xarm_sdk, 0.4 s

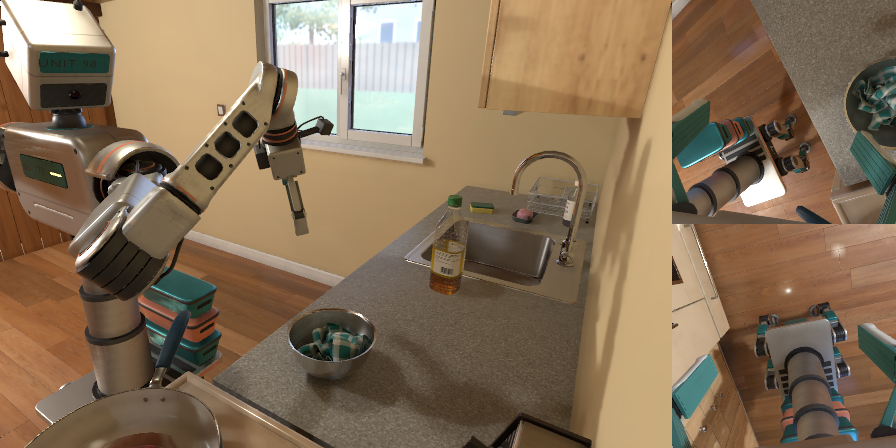R 419 18 1143, 0 0 -100, 0 -100 0, 144. L -81 603 1228, -42 -17 -89, 60 69 -42, 144. Camera 565 1110 1499, -79 -50 -35, -54 84 1
right.set_servo_cartesian([418.6, 17.5, 1143.2, -179.9, 0.1, -0.1])
right.set_gripper_position(849)
left.set_servo_cartesian([-80.5, 603.0, 1228.2, -155.0, -10.9, 134.0])
left.set_gripper_position(850)

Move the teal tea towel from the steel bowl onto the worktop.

right.set_servo_cartesian([418.4, 17.6, 1143.0, -180.0, 0.1, -0.1])
right.set_gripper_position(850)
left.set_servo_cartesian([-84.7, 665.2, 1175.8, -166.8, -7.6, 109.3])
